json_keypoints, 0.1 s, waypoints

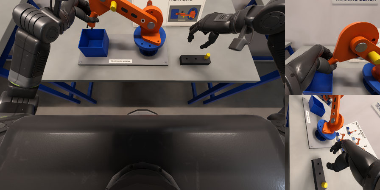R 428 -235 960, 18 -1 -98, 65 75 11, 42, tips 15 19 125, 24 75 125, 6 76 126, -10 40 66, -22 39 59. L 527 200 995, 40 -55 -73, -91 -32 -26, 14, tips 16 -35 123, 20 -61 125, 4 -65 124, -12 -72 121, -30 -63 110. Base. Head 0 69. Camera 80 0 1317, 30 0 -96, 0 -100 0
{"right": {"points": [405.9, -233.1, 1077.8, 407.5, -258.1, 956.4, 447.6, -211.7, 963.1], "thumb": [14.7, 18.6, 124.7], "index": [24.1, 74.9, 125.5], "middle": [6.2, 75.5, 125.8], "ring": [-9.6, 40.2, 65.8], "little": [-21.7, 39.1, 59.4]}, "left": {"points": [478.0, 266.0, 1082.6, 511.4, 194.5, 990.7, 541.9, 205.1, 999.6], "thumb": [15.5, -34.6, 123.5], "index": [20.3, -61.1, 124.7], "middle": [4.5, -65.1, 123.9], "ring": [-12.1, -71.6, 121.1], "little": [-29.9, -63.4, 109.7]}, "base": [0.0, 0.0, 0.000], "head": [-0.002, 1.199]}

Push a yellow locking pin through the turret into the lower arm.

{"right": {"points": [413.4, -256.2, 1070.3, 410.1, -280.8, 948.9, 452.0, -235.3, 954.4], "thumb": [14.9, 18.6, 124.8], "index": [24.1, 74.9, 125.4], "middle": [4.9, 76.5, 126.6], "ring": [-9.7, 40.1, 65.8], "little": [-21.5, 39.0, 59.3]}, "left": {"points": [478.4, 267.8, 1082.7, 517.2, 197.0, 993.3, 535.4, 203.5, 998.4], "thumb": [20.8, -66.6, 107.5], "index": [20.2, -43.5, 117.8], "middle": [4.9, -58.5, 122.2], "ring": [-12.4, -66.2, 119.6], "little": [-23.9, -58.4, 107.8]}, "base": [-0.6, 0.0, 0.000]}
